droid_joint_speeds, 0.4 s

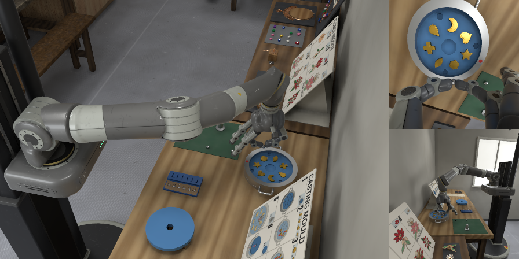R joints 1 77 67 68 137 -89 71, 652 347 63, -1 0 -100, -96 -29 1, 4, tips 0 -16 158, 30 108 170, 0 12 160, -30 108 169. Torso joints 780. Camera 658 -706 1122, -17 70 -69, 97 23 -1

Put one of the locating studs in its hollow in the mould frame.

[-0.08, 0.08, -0.08, -0.24, 0.02, 0.04, 0.10, 1.00, 0.000, 0.000, 0.000, 0.000, 0.000, 0.000, 0.000, 0.000, 0.000, 0.000, 0.000, 0.000, 0.000]
